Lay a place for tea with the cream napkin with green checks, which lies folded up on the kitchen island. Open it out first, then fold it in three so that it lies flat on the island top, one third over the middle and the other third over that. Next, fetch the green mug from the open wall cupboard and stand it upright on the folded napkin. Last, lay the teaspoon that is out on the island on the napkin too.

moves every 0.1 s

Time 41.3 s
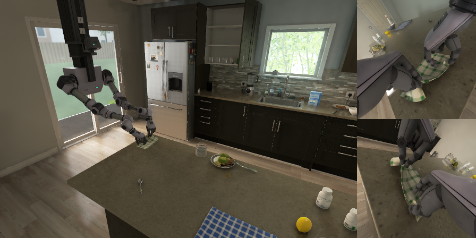C522 R418712626503600505600497503033t515523624i523571626m505570625r489540566l473537560e323640651 L434703645491599489448504585000t514463625i520452625m505453625r488457556l472460551e359641711

R500502501500500505500
hold
hold
R498502500
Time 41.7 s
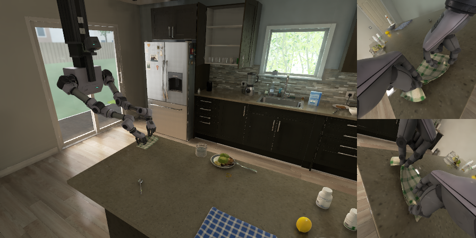C522 R419712626498600505600501503032t515523624i523570626m505570625r489540566l473537560e325637650 L434703645491599489448504585000t514463625i520452625m505453625r488457556l472460551e359641711

hold
hold
hold
hold
hold
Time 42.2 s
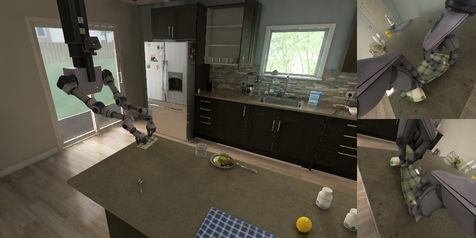C522 R419712626498600505600501503032t515523624i523570626m505570625r489540566l473537560e325637650 L434703645491599489448504585000t514463625i520452625m505453625r488457556l472460551e359641711

Rt500501500i500498500m500500501
R499502501t500505500i499494500m500496501
R499502501500499501500
Rt500505500i499494500m500495500
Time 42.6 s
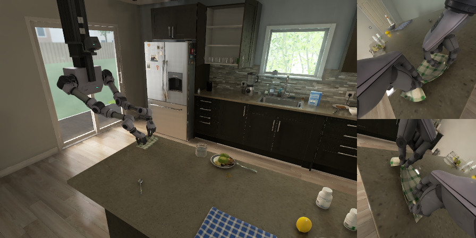C522 R419711626498600505600502504024t515527624i522566626m505566625r489540566l473537560e326637650 L434703645491599489448504585000t514463625i520452625m505453625r488457556l472460551e359641711

Rt500504500i499494500m500495500
R499502501t500504500i499494500m500495500 L499500500
Rt500504500i499494499m500496500
R499502501t500504500i499493499m500496500
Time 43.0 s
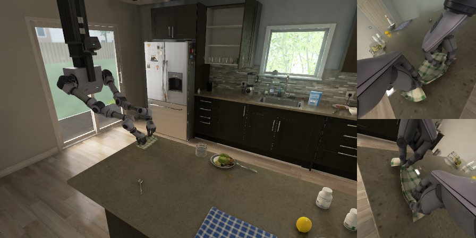C522 R419712626498600505600502504013t515531624i521559626m505560625r489540566l473537560e326636650 L434702645491599489448504585000t514463625i520452625m505453625r488457556l472460551e358641711

Rt500504500m500496501
R499502501t500505500i500495500m500496501
R499502501t500505500i500496500m500496500
R499502501t500505500i500495500m500495500
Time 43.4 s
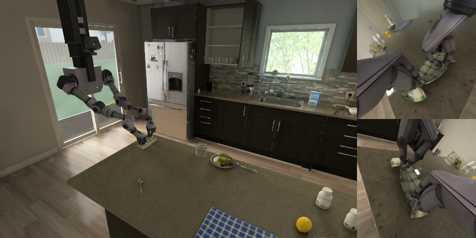C522 R419712626498600505600502504002t515537625i521553625m505554625r489540566l473537560e326636650 L434702645491599489448504585000t514463625i520452625m505453625r488457556l472460551e358641711

R499502501t500505500i500495499
R499502501t500506500i500495499m500496501
Rt500508499m500495500
Rt500505498i500498499m500499499
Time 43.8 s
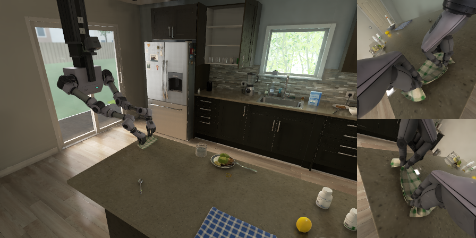C522 R419711626498600505600502504000t515537626i521552626m505551626r489540566l473537560e326636650 L434702645491599489448504585000t514463625i520452625m505453625r488457556l472460551e358641711

Rt501516495i499491497m500494497r500500499l500500499
Rt503528489i499486495m500489494r500500497l500500497
Rt504536483i499483492m500485491
Rr500500497l500500497
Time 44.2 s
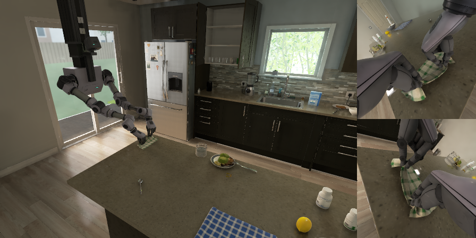C522 R419711626498600505600502504000t515538626i521551626m505550625r489540563l473537557e326636650 L434702645491599489448504585000t514463625i520452625m505453625r488457556l472460551e358641711

Rr500500497l500500498
R499502500t504534484m500486492l500500498
Rr500500497l500500498 L500501500
Rl500501498 L498506503501500499500
